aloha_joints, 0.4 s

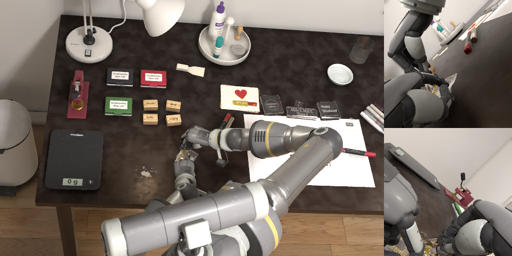R joints 110 95 -128 107 41 11 30, 534 -411 797, 35 16 -92, 84 38 39, 0, tips 13 35 106, 18 44 106, 3 42 107, -11 38 102, -23 40 92. L joints 62 -19 -88 71 -9 -52 57, 478 -368 749, 25 -25 -94, -63 69 -35, 0, tips 27 -65 80, 24 -93 102, 5 -33 54, -8 -32 50, -18 -32 46. Torso joints 168. Camera -20 426 2360, 31 -48 -82, -72 -68 12
[1.078, -0.333, -1.540, 1.237, -0.152, -0.905, 0.993, 0.00, 0.027, -0.065, 0.080, 0.024, -0.093, 0.102, 0.005, -0.033, 0.054, -0.008, -0.032, 0.050, -0.018, -0.032, 0.046, 1.928, 1.659, -2.229, 1.872, 0.719, 0.190, 0.528, 0.00, 0.013, 0.035, 0.106, 0.018, 0.044, 0.106, 0.003, 0.042, 0.107, -0.011, 0.038, 0.102, -0.023, 0.040, 0.092, 0.168]

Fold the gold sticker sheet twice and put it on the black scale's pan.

[1.077, -0.334, -1.541, 1.233, -0.151, -0.904, 0.992, 0.00, 0.027, -0.066, 0.079, 0.024, -0.092, 0.102, 0.004, -0.033, 0.054, -0.008, -0.032, 0.049, -0.019, -0.031, 0.046, 1.986, 1.644, -2.317, 1.854, 0.874, 0.227, 0.375, 0.00, 0.014, 0.052, 0.100, 0.017, 0.033, 0.102, 0.004, 0.036, 0.104, -0.011, 0.039, 0.102, -0.023, 0.040, 0.092, 0.167]
